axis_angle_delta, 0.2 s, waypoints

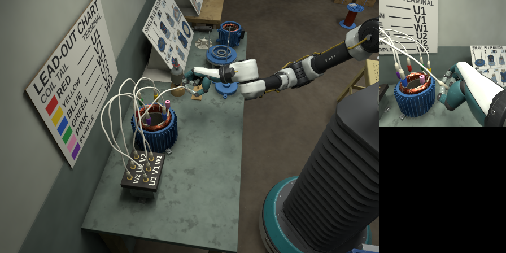R 531 -464 188, 68 -4 -73, 31 -88 35, 1, tips 17 35 106, 19 56 108, 6 45 63, -10 43 56, -22 42 51. Base. Camera 888 214 911, -31 -56 -77, -88 48 0

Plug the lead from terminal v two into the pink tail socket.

position: 1.2 0.7 2.0; rotation: 0.53 -0.84 -0.14 8.7; gripper: 0.0; thumb: 0.1 0.6 -0.3; index: 0.1 -0.5 -0.3; middle: 0.0 0.0 0.0; ring: 0.0 0.0 0.0; little: 0.0 0.0 0.1
base: 0.0 0.0 0.0
